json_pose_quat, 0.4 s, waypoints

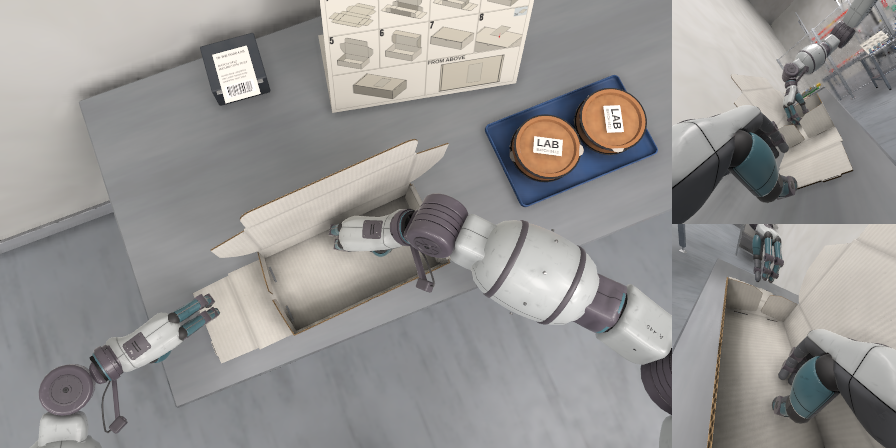R 828 -93 23, 0 -1 -100, 48 88 -1, 30, tips 21 32 153, 29 82 154, 6 83 154. L 790 259 53, 17 -52 -84, -26 79 -55, 43, tips 21 -26 153, 30 -90 155, 6 -90 155. Base. Camera 706 6 1079, 17 -6 -98, -33 -94 0
{"right": {"position": [0.828, -0.093, 0.023], "rotation": [0.001, 0.247, 0.969, -0.005], "gripper": 0.030, "thumb": [0.021, 0.032, 0.153], "index": [0.029, 0.082, 0.154], "middle": [0.006, 0.083, 0.154]}, "left": {"position": [0.790, 0.259, 0.053], "rotation": [0.044, -0.151, 0.946, -0.283], "gripper": 0.043, "thumb": [0.021, -0.026, 0.153], "index": [0.030, -0.090, 0.155], "middle": [0.006, -0.090, 0.155]}, "base": [0.000, 0.000, 0.000]}

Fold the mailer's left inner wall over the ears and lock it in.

{"right": {"position": [0.828, -0.095, 0.007], "rotation": [0.002, 0.245, 0.970, -0.005], "gripper": 0.029, "thumb": [0.021, 0.033, 0.153], "index": [0.030, 0.083, 0.154]}, "left": {"position": [0.799, 0.236, 0.034], "rotation": [0.042, -0.145, 0.947, -0.283], "gripper": 0.044, "index": [0.030, -0.090, 0.154], "middle": [0.006, -0.091, 0.154]}, "base": [0.000, 0.000, 0.001]}
